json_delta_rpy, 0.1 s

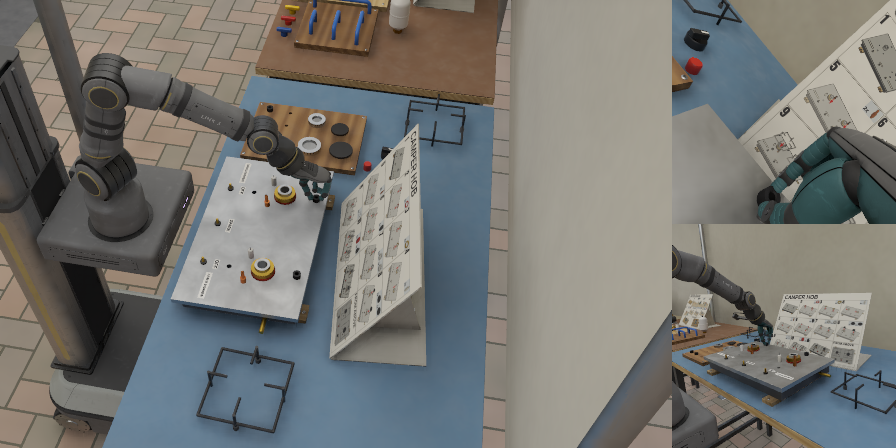R 517 64 61, 3 0 -100, 100 9 3, 5, tips 13 26 104, 13 49 105, 5 37 53. Base. Camera 713 -1008 1229, -9 65 -76, 98 17 3

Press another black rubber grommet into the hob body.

{"arm": {"grip": 0.00}}
